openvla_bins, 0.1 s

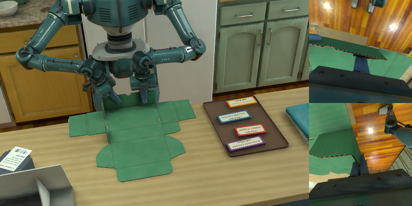R -163 -13 1777, 54 65 53, -19 -53 83, 2. L -46 -14 1775, 4 81 59, 98 -15 12, 0. Base. Camera 1938, -4 -81 -59

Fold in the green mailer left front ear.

128 128 128 128 128 128 0 128 127 129 128 128 128 1 128 128 128
